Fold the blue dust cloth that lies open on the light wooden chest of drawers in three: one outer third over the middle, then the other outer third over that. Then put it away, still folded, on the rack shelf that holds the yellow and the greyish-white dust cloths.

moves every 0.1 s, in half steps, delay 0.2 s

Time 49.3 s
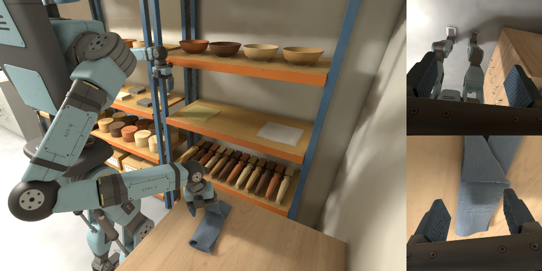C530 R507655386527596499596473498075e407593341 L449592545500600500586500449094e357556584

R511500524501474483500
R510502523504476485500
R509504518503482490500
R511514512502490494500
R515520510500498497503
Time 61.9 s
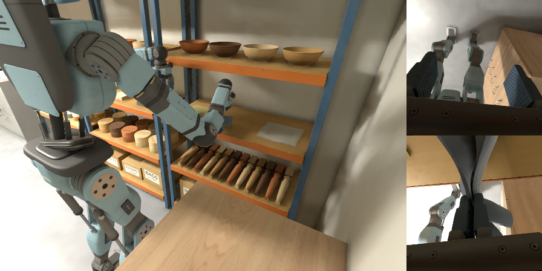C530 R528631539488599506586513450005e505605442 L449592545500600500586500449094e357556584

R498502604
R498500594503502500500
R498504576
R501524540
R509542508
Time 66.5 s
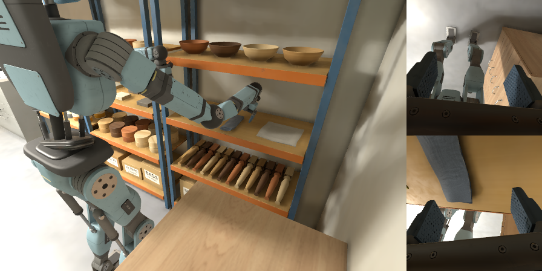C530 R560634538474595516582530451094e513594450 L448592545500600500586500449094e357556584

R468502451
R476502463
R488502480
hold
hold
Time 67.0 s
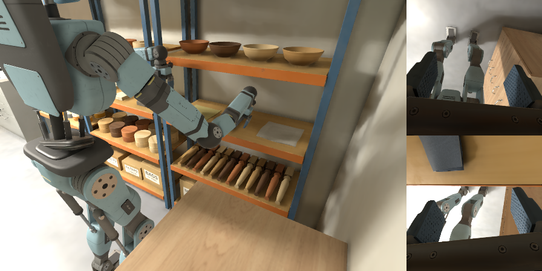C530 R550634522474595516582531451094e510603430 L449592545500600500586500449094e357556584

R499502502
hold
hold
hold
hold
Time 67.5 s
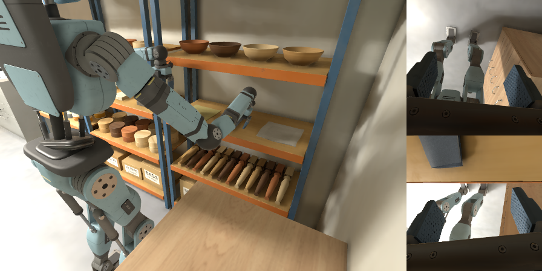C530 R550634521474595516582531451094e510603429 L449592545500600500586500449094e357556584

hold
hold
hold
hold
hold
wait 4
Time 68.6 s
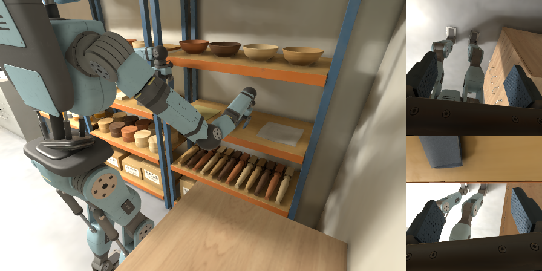C530 R550634521474595516582531451094e510603429 L449592545500600500586500449094e357556584

done
